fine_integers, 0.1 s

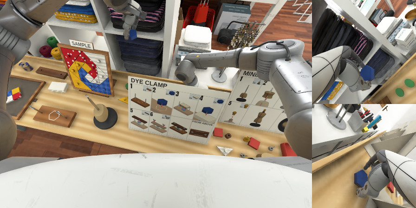R 528 -246 867, -25 -1 -97, 3 -100 0, 42, tips 12 11 134, 16 91 136, 7 47 80, -11 43 72. L 641 102 1216, 9 24 -97, -94 34 0, 28, tips 13 -19 134, 16 -78 135, 7 -48 67, -11 -47 60. Base. Head 0 62. Camera 122 0 1570, 47 0 -89, 0 -100 0
52814,-24551,86697,31089,408,-4000,4160,1214,1114,13371,1610,9080,13561,668,4708,8046,-1077,4347,7178,64054,10193,121557,-16745,23898,2190,2802,1338,-1889,13399,1608,-7786,13540,657,-4837,6747,-1067,-4677,6038,0,0,0,-12,10817

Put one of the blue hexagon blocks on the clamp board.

52816,-24545,86723,31092,407,-3990,3619,1264,1564,13371,1610,8530,13561,668,4707,8119,-1076,4354,7179,64057,10181,121563,-16740,23891,2204,1297,1336,-2978,13196,1728,-6745,13351,656,-4825,6785,-1066,-4613,6049,2,2,1,-12,10798
